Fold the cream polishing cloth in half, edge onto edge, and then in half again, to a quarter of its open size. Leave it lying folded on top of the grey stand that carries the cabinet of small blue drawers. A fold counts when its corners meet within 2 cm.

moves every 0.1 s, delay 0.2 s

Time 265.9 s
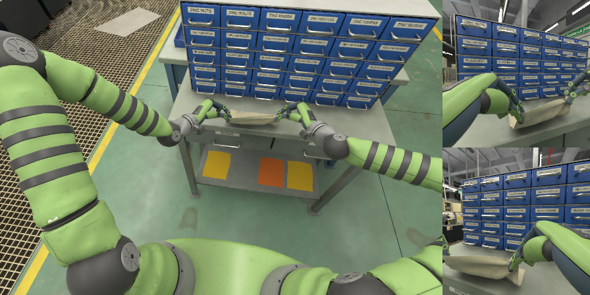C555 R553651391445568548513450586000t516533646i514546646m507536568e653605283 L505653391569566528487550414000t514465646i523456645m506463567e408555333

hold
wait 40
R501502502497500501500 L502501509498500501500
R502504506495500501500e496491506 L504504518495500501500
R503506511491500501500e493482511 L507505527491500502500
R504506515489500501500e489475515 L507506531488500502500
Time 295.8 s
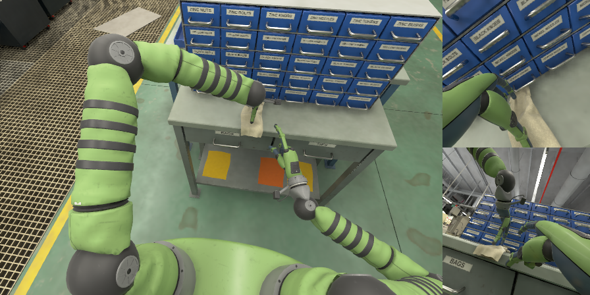C555 R544679378472544585507412547024t523541647i525631636m505530568e636679260 L526663416506599515484516403061t515513643i515406644m507467581e440566354

R479515504t501506498e495499531 L441480479500504481500
R479515505503501499500t501505498e496496535 L436485479500505479500
R479513505t500502499e492500531 L433488478500505478500
R480512505502501499500t500502500e491501529 L435492479499504479500e420498463
R482510504502501499500e491500528 L438495481499504480500e423508464
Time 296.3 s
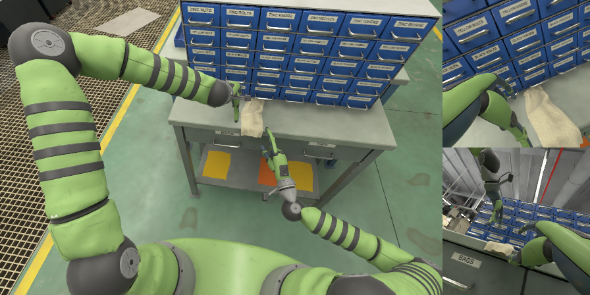C555 R537684380474541588507410544016t525549646i525631636m505530568e634679271 L505655409531594515484521403061t515513643i515406644m507467581e412558343

R483509504t500502500e493496530 L442497484499504482500e425518466
R484508504502501499500t500502500e494493531 L443499487499504483500e424530467
R484507504t500502500e493492531 L444500488500504483500e424539465
R484506504502501499500e491496528 L443501489500504483500e423548461
R484506504 L441501489500504483500e423558455
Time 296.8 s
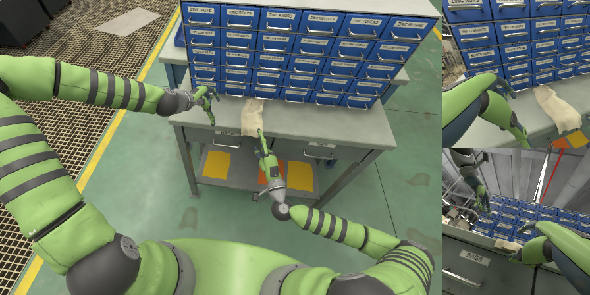C554 R531688382475539589506409541013t525552646i525631636m505530568e631678282 L484654403553584512484523404061t515513643i515406644m507467581e382565330

R485506504t500502499 L445501490500503484500
R489504503501500500500 L460500493500502488500
Rt500502499
R499500500t500502500
hold
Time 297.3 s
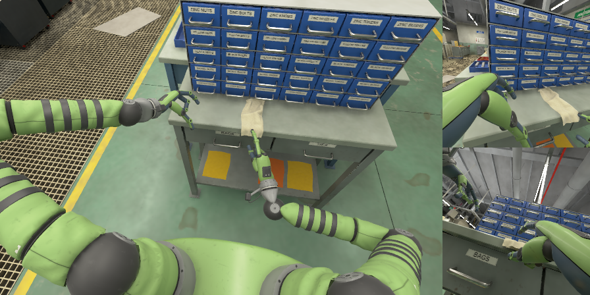C554 R527690383476538589506409540011t525555645i525631636m505530568e628679288 L469654400566574510485526405061t515513643i515406644m507467581e360583315

Rt500502500
L500499499
Rt500502499
hold
Rt500502499 L501499499
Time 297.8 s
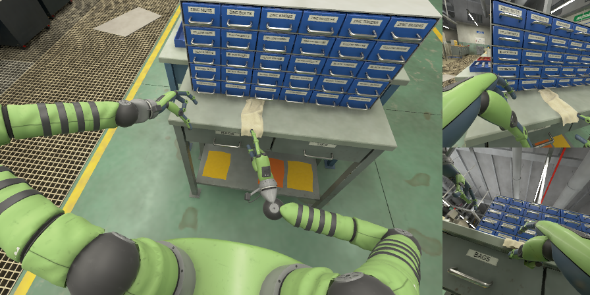C554 R527690383475538589506409540008t525558645i525631636m505530568e628679288 L468654400567574509485526405061t515513643i515406644m507467581e359584315

R501500499
Rt500502500
hold
R501499499t500502500 L501499499
hold
hold
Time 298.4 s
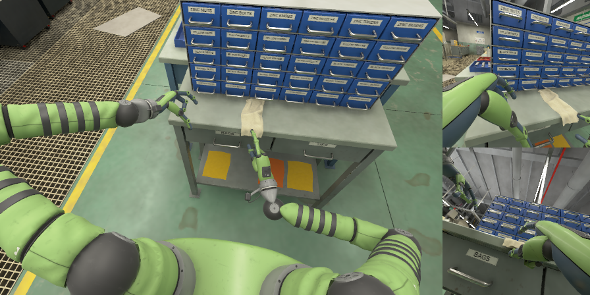C554 R527690383475538589506409540004t525561644i525631636m505530568e628679288 L469654400567574509485526405061t515513643i515406644m507467581e359584315

R504498510t500501499
R507498520
R509498530t500502500
R508499531
R505496522
R503494512t500498500
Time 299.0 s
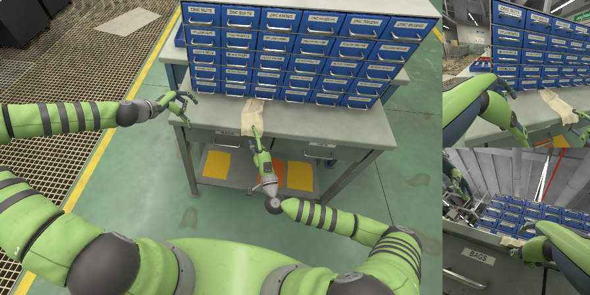C554 R529689391475537589506409540003t525563643i525631636m505530568e628677291 L469654400567574509485526405061t515513643i515406644m507467581e359584315

R501490503t501500500
R500488499t501502500
R500485496t500502500e502498500
R500483494e503497499
R500482494t500502499e503497499
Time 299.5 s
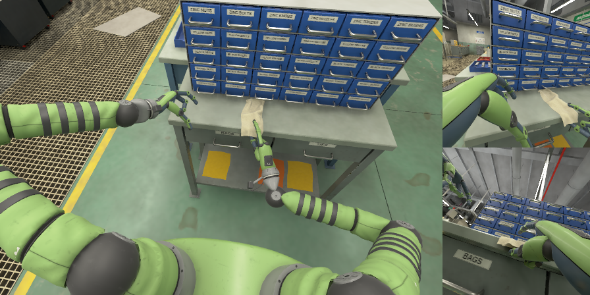C555 R529686393475538589506409540002t526564643i525631636m505530568e628675293 L469654400567574509485526405061t515513643i515406644m507467581e359584315

R500483495t500498501
R500485497t501500500
R500487498t500501500
R500490499t500499500
Rt499497501
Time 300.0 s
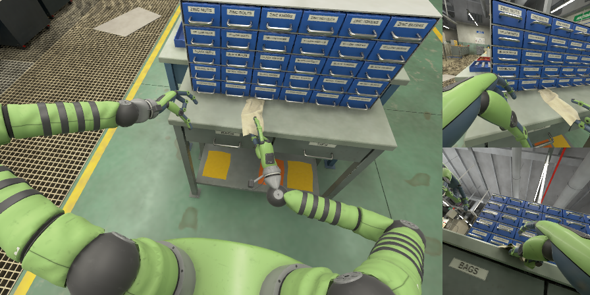C554 R529680392475538589506409540002t526564643i525631636m505530568e630673293 L469654400567574509485526405061t515513643i515406644m507467581e359583315

hold
Rt500502500
Rt500502500
Rt500501500
Rt499495502
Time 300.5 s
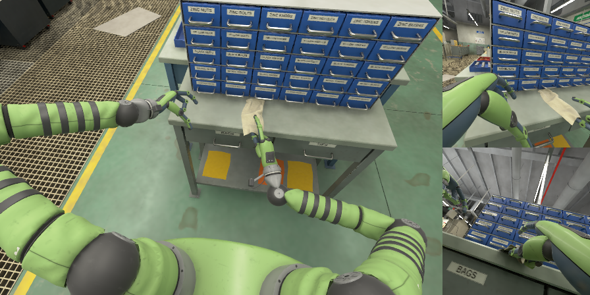C555 R529679392475538589506409540002t526563643i525631636m505530568e630673293 L469654400567574509485526405061t515513643i515406644m507467581e359583315

Rt500498501
Rt501500500
Rt501500500
Rt500498500
Rt500502499i500494503
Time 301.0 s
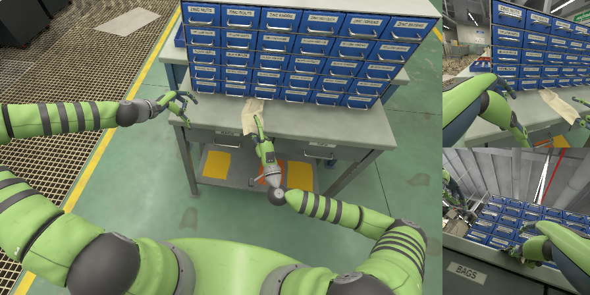C555 R529679392475538589506409540005t526561644i525631636m505530568e630673293 L469654400567574509485526405061t515513643i515406644m507467581e359583315

Rt500502499i500493503
Ri502493503
Rt500502500i504492503
Ri504492503
Ri503492503
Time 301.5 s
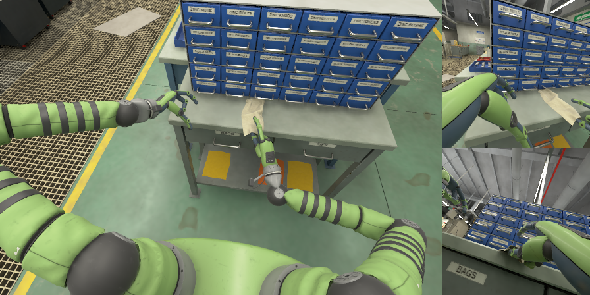C555 R529679392475538589506409540000t526563643i527623640m505530568e630673293 L469654400567574509485526405061t515513643i515406644m507467581e359583315

Rt500502499i502492502
Ri501492502
Ri500492502
Rt500502500i500492502
Ri499492502
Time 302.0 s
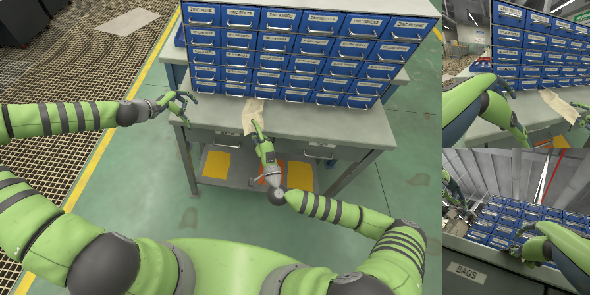C555 R529679392475538589506409540000t526565642i530608644m505530568e630673293 L469654400567574509485526405061t515513643i515406644m507467581e359583315

Ri499492501
Rt500498501i499492501
Rt500501500i499492501
Ri499492501
Rt500499500i499492500
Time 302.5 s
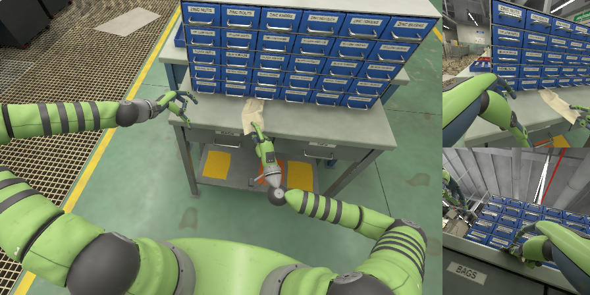C555 R529679392475538589506409540000t526565642i529596646m505530568e630673293 L469654400567574509485526405061t515513643i515406644m507467581e359583315

Ri499492500
Rt499500500i499493500
Rt500502500i499493500
Rt500502500i499493500
Rt501502500i499493500
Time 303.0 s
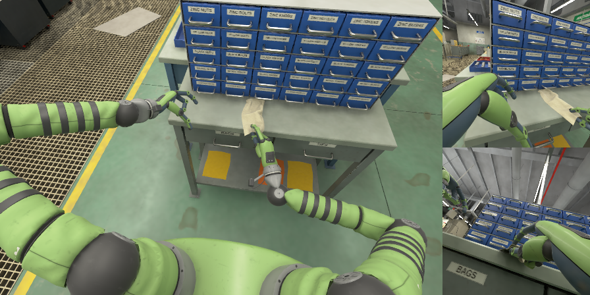C555 R529679392475538589506409540000t526567641i527583646m505530568e630673293 L469654400567574509485526405061t515513643i515406644m507467581e359583315

Ri499493499
Rt500499500i499493499
Ri499493499
Rt500497501i499493499
Rt500497501i499493499
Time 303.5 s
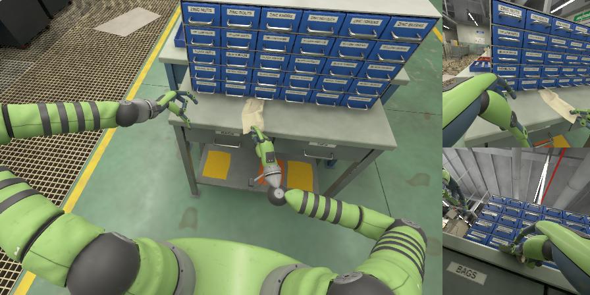C555 R529679392475538589506409540000t526563642i526577646m505530568e630673293 L469654400567574509485526405061t515513643i515406644m507467581e359583315

Rt500497501i499493499
Ri499494499
Ri499494499
Ri499494499
Rt500501499i499494499
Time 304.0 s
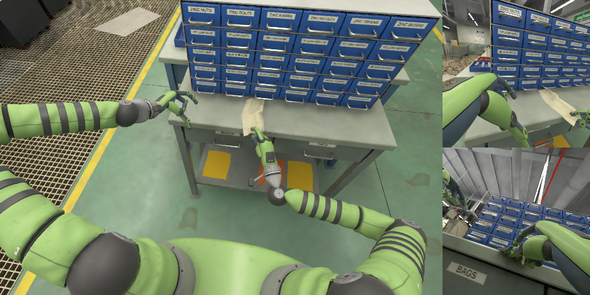C555 R529679392475538589506409540000t526558644i525572645m505530568e630673293 L469654400567574509485526405061t515513643i515406644m507467581e359583315

Ri499494499
Rt500502499i499494499
Rt500502499i499494499
hold
R500493498497500500500i499494499
R500482497490500501500i499494499
R500471495484500502500
R500465494480500503500i499493499
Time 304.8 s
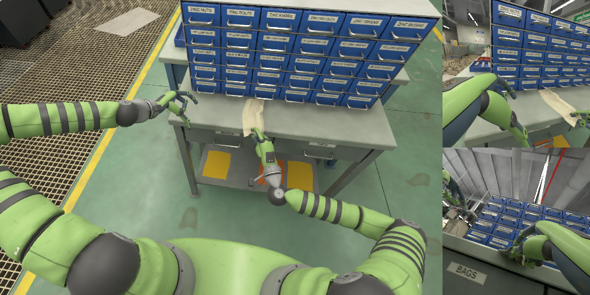C555 R529678392475539589506409541000t525555644i524569645m505530568e630671294 L469654400567574509485526405061t515513643i515406644m507467581e359583315

R500462494478500503500e509461522
R499462495477500503500e507457525
R499462497477500503500i499493498e506453527
R499462498476500503500e504448528
R500462499476500503500i499493498e504445526
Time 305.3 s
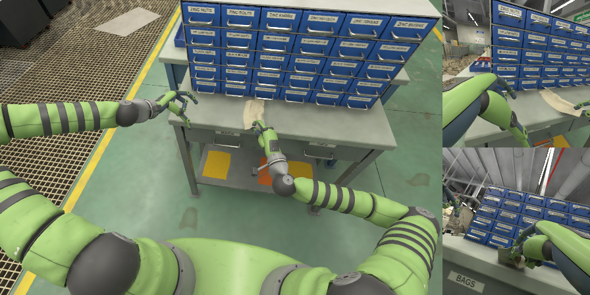C555 R529665390473562574510426566000t525554644i524568646m505530568e634656302 L469654400567574509485526405061t515513643i515406644m507467581e359583315

R500461499476500503500e502443524
R500467499480500503500e499452519
R499478499486500502500
hold
hold
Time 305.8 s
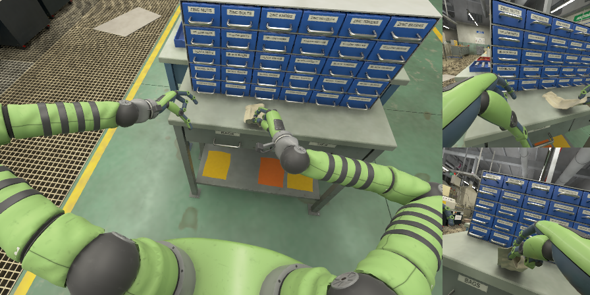C555 R529653389470579554513448584000t525554644i524568646m505530568e635637310 L469654400567574509485526405061t515513643i515406644m507467581e359584315

hold
R501499499
hold
R502500504497499500500
R503500514490498501500
R504501524483496502500e498478507
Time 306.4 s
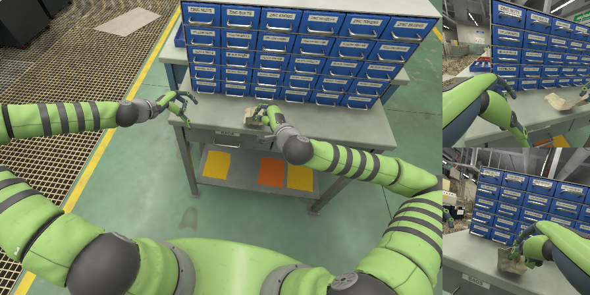C555 R529653389470581551513450586000t525554644i524568646m505530568e635636311 L469654400567574509485526405061t515513643i515406644m507467581e359584315

R505501531479495502500e496475510
R505503532477494503500
R506505532478494502500
R505509531479494502500
R505511529482495502500e488487515
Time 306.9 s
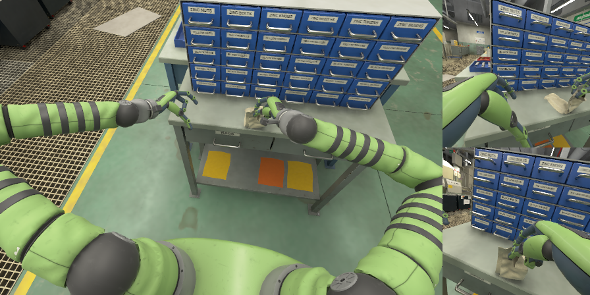C555 R534651392465590527507474596000t525554644i524568646m505530568e637622309 L472650393567574510486526404061t515513643i515406644m507467581e363580307

R504514526485495502500e486497515
R504516522488496501500
R503517518491496501500
R503519515494496500500
R502520513496497500500
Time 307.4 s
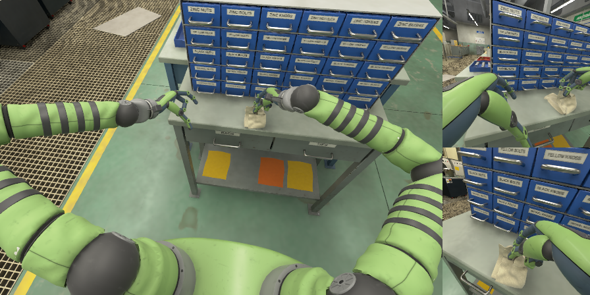C555 R532660407463593505502495600000t525554644i524568646m505530568e629623320 L469654400567574509485526405061t515513643i515406644m507467581e359583315

R502519512497497500500e493512506
R502516509498498500500
hold
R501504502
hold
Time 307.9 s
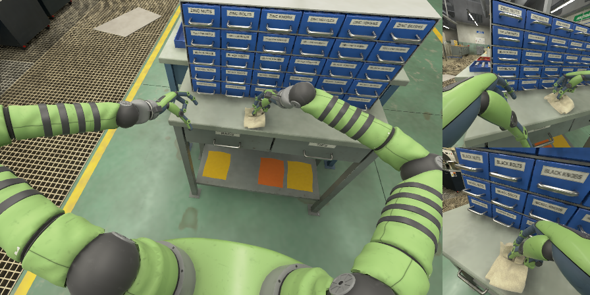C555 R536664405463593499497500600000t525554644i524568646m505530568e630623316 L472651393567574510486526404061t515513643i515406644m507467581e363580307

hold
hold
R500500502
R500499504
R500499506
R500499506
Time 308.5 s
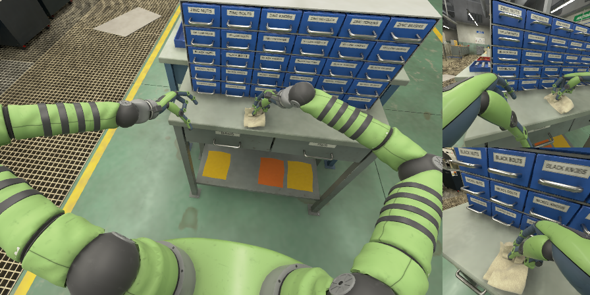C555 R536664407463593499497500600000t525554644i524568646m505530568e630623317 L472650393567574510486526404061t515513643i515406644m507467581e363580307

R500499504
hold
hold
hold
Rt499494501i498503499
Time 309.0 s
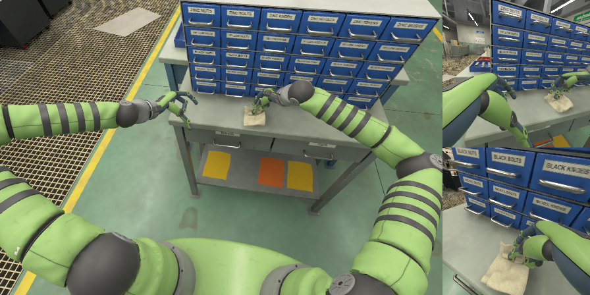C555 R536664408463593499497500600000t525554644i524568645m505530568e629623318 L472650393567574510486526404061t515513643i515406644m507467581e363580307

Ri498504500
Ri498505500
Ri499506501
Ri500505500
Ri500505500
Ri500505499
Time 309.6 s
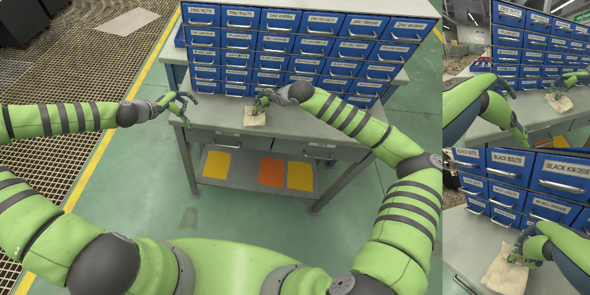C555 R536664408463593499497500600000t524548645i522576645m505530568e629623318 L472650393567574510486526404061t515513643i515406644m507467581e363580307

Ri500505500
Ri501505500
Ri501506500
hold
Ri500505499
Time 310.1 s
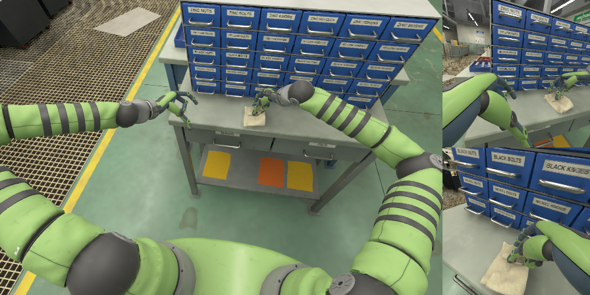C555 R536664408463593499497500600000t524548645i522584645m505530568e629623318 L472650393567574510486526404061t515513643i515406644m507467581e363580307

Ri500505499
Ri500505499
Ri501506499
hold
hold
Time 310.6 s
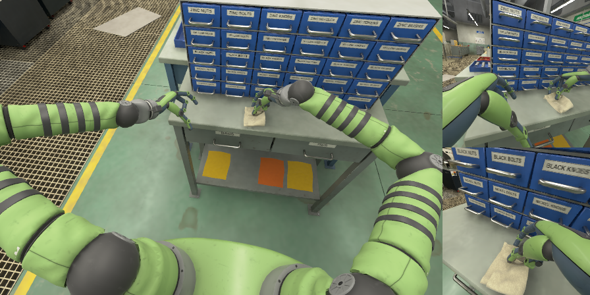C555 R536664408463593499497500600000t524548645i523591644m505530568e629623318 L472650393567574510486526404061t515513643i515406644m507467581e363580307

hold
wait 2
R504490496504501500500
R508482493508503500500
R517476489511504500500e520497481
R524476487512505500500e524501475
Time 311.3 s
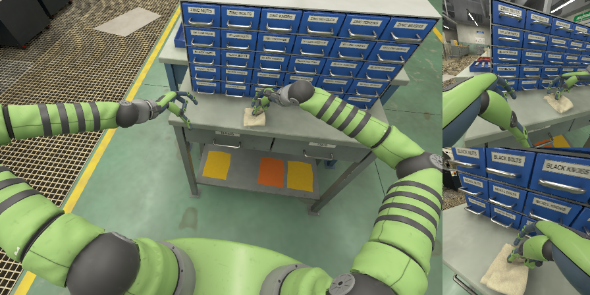C555 R536663408463593501497498600000t524548645i523594643m505530568e630622316 L472650393567574510486526404061t515513643i515406644m507467581e363580307

R535480487513505500500e528505468
R540482487512505500500e530504464
R533489490509504500500
hold
R508497497
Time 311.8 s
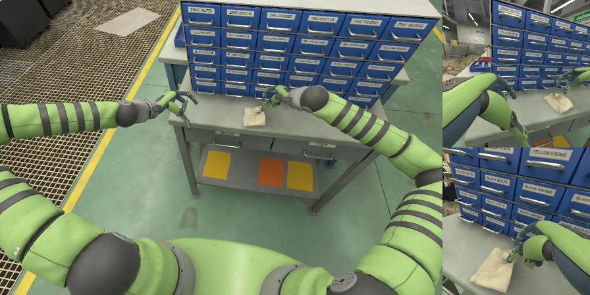C555 R549655404464591519504481598000t524548645i523594643m505530568e641623305 L472650393567574510486526404061t515513643i515406644m507467581e363580307

R502499499501500500500
hold
hold
Ri500493500
Ri502493500
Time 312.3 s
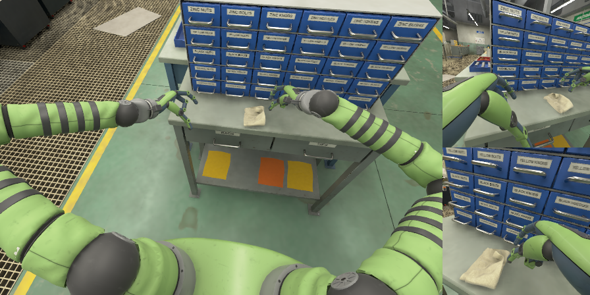C555 R547658410464591522506479598000t524548645i523594643m505530568e638627309 L469654400567574509485526405061t515513643i515406644m507467581e359583315

Ri501493500
Ri501494500
Ri500495500
Ri500495500
Ri499496500
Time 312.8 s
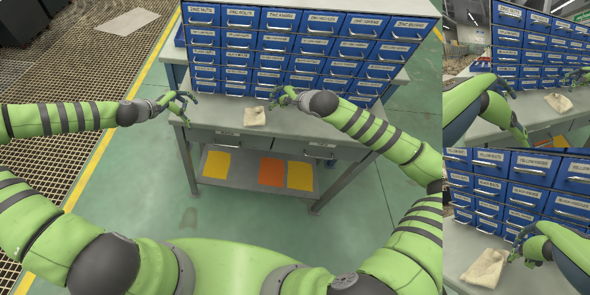C555 R547658410464591522506479598000t524548645i525583643m505530568e638627309 L469654400567574509485526405061t515513643i515406644m507467581e359583315

Ri499496500
Ri499496500
Ri500496500
Ri500496500
Ri500496500
